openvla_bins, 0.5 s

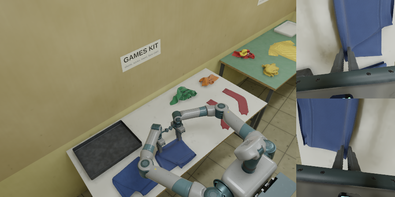R 260 341 1870, 14 78 61, -56 -45 70, 12. L 96 426 1795, 14 78 62, 56 45 -70, 12. Base. Camera 1625, -6 -72 -70

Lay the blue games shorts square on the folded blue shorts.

137 112 92 128 128 128 14 137 111 91 128 128 128 13 128 128 128
